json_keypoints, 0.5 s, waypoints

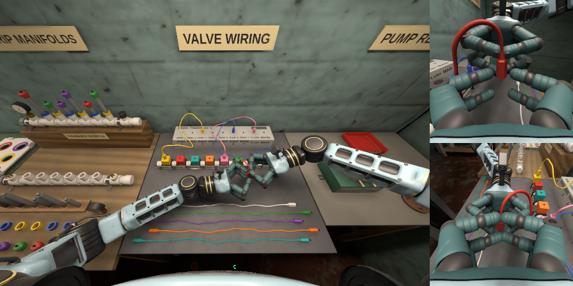R 375 -113 144, -16 88 -44, 98 17 -1, 0, tips 18 -8 107, 19 7 106, -19 5 110, -19 -4 109. L 375 -131 123, 16 -99 5, -99 -15 6, 21, tips 19 19 109, 19 -19 109, -19 -18 109, -19 18 109. Base. Head 0 49. Camera 131 -1 590, 66 0 -75, 0 -100 0
{"right": {"points": [394.2, -219.2, 196.7, 365.4, -114.7, 144.1, 385.1, -111.3, 144.0], "thumb": [18.5, -7.6, 106.9], "index": [18.6, 6.5, 106.4], "middle": [-18.6, 5.3, 109.6], "ring": [-18.6, -3.7, 108.8]}, "left": {"points": [356.5, -13.1, 117.1, 355.0, -134.6, 124.4, 395.8, -128.2, 122.0], "thumb": [18.6, 18.9, 109.1], "index": [18.6, -18.6, 108.7], "middle": [-18.6, -18.5, 108.7], "ring": [-18.6, 18.2, 108.8]}, "base": [0.0, 0.0, 0.000], "head": [-0.001, 0.850]}

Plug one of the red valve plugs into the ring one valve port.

{"right": {"points": [394.2, -219.0, 196.8, 365.4, -114.6, 144.2, 385.1, -111.1, 144.0], "thumb": [18.4, 3.5, 97.9], "index": [18.6, -8.6, 92.3], "middle": [-18.6, -14.9, 89.3], "ring": [-18.6, 15.5, 89.6]}, "left": {"points": [356.4, -13.6, 116.7, 360.2, -134.4, 123.5, 390.7, -129.5, 121.7], "thumb": [18.6, 13.9, 109.1], "index": [18.6, -13.9, 108.9], "middle": [-18.6, -13.7, 108.8], "ring": [-18.6, 13.5, 108.9]}}
